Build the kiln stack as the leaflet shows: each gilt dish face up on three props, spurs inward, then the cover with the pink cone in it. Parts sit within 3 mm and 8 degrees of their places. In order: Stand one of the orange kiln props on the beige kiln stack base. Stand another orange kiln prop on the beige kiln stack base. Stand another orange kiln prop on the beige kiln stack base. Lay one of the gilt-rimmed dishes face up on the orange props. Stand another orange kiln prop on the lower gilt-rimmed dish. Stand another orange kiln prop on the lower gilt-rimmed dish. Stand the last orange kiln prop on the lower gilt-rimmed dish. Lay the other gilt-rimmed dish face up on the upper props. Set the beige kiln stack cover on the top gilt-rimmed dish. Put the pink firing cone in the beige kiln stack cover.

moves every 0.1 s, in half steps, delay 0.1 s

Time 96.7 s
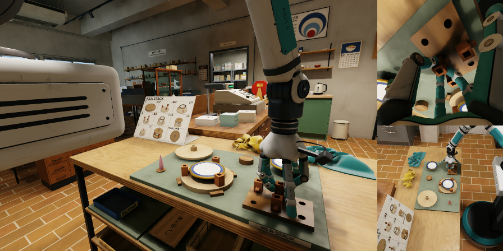C512 R556564351500600500417500555019t500482646i604466637m510514646r490514647l397467637e508415326

R498470498i495502503m495490494l507502504
R498462500i496502502l507502504
R496450501i495502503l507502504
R493440505i494502503r506487492l507502504
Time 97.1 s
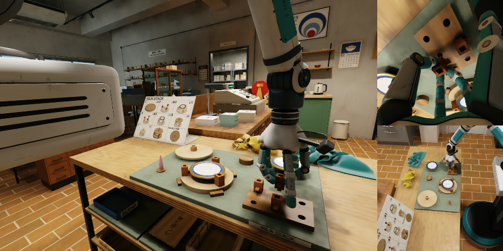C512 R555557351500600500417500555019t500482646i597469641m510514646r490514647l405469642e505411324

R482438519
R471446539i496501502
R457468559i496501502r506487493
R444488573500498502500
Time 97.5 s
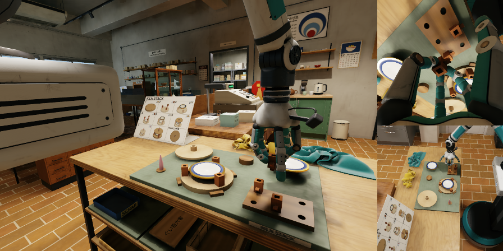C512 R551546357501600500417500555019t500482646i591470644m510514646r490514646l410471645e498403324

R437498580
R435498582m496489495
R435496580
R437494578
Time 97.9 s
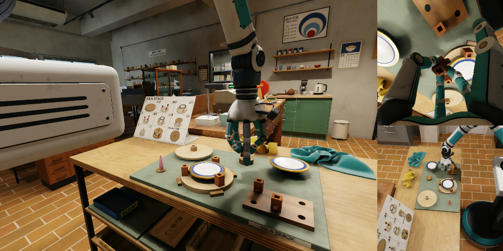C512 R538545375500600500416500555019t500482646i589471645m510514646r490514647l410471645e491402332

R442498575
R447502572502498500500
R456504565
R462508554
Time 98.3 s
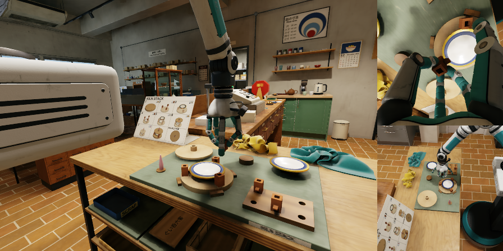C512 R525545391500600500416500554019t500482646i589471645m510514646r490514647l410471645e484404340

R476518534r505486492
R487526516
R495524505
R498518498
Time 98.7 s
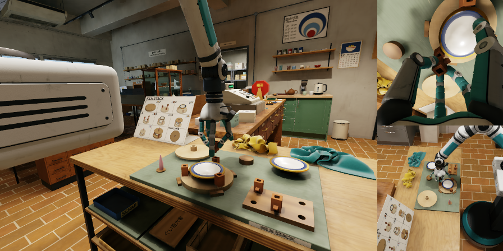C512 R520550398500600500416500554019t500481646i589471645m510514646r490514647l410471645e483407346

R501512496
R501510494
hold
hold
